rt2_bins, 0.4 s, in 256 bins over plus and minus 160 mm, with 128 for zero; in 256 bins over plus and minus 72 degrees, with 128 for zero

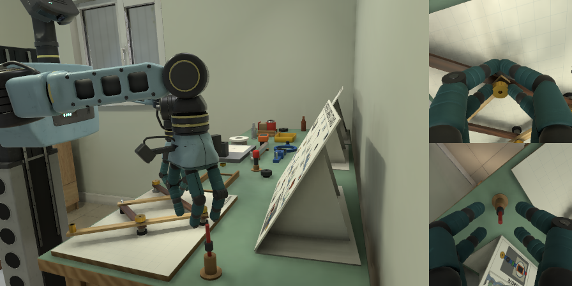R 600 -373 114, 0 0 -100, -70 71 0, 35, tips 19 -26 131, 19 26 131, -19 26 131, -19 -27 131. L 467 -78 44, 0 0 -100, 91 -42 0, 0, tips 19 5 130, 19 -6 130, -19 -16 130, -19 16 131. Base. Camera 743 -838 326, -22 96 -20, 98 21 -5

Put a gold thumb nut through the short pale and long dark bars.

0 128 128 128 128 128 128 175 128 128 128 128 128 128 128 128 128 128 128 128 131 125 129 128 128 99 255 128 128 128 128 128 128 128 128 128 128 128 128 128 128 128
